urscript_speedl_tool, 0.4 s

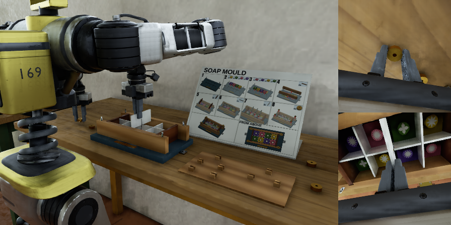R -114 282 909, 0 100 -1, 83 -1 -56, 3. L -409 368 1126, 0 100 0, 100 0 -8, 26. Base. Camera 1233, 0 29 96, 100 0 0

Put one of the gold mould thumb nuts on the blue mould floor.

speedl(in_tool([0.000, 0.000, 0.000, 0.00, 0.00, 0.00]), a=5) # right
rq_move(255) # right
speedl(in_tool([0.000, 0.000, -0.030, 0.00, 0.00, 0.00]), a=5) # left
rq_move(255) # left
set_base([0.000, 0.000, 0.000])
